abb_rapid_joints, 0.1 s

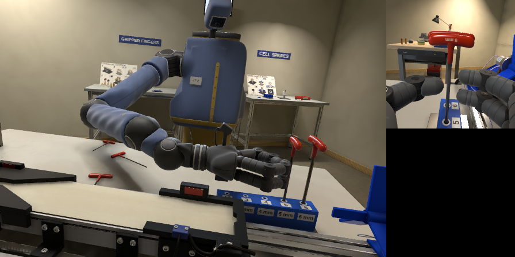R joints 65 16 -67 75 -29 34 146, 874 303 890, -9 100 0, 100 9 0, 18, tips 0 -21 159, 15 19 160, -15 19 160. Torso joints 499. Base. Camera 1396 183 1087, -95 -17 -25, -20 98 8
MoveAbsJ [65.0,16.0,-67.2,75.4,-28.9,33.7,146.3], vmax, fine, tool0;
g_MoveTo 17.9;
Set_thumb [0.0,-21.1,158.9];
Set_index [15.2,19.3,160.1];
Set_middle [-15.2,19.4,160.2];
Set_torso [499.0];
Set_base [0.0,0.0,0.0];

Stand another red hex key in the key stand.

MoveAbsJ [65.2,17.8,-66.2,76.6,-29.9,34.4,146.7], vmax, fine, tool0;
g_MoveTo 17.8;
Set_thumb [0.0,-20.6,158.8];
Set_index [15.2,19.1,160.0];
Set_middle [-15.2,19.2,160.1];
Set_base [-0.2,0.3,0.0];
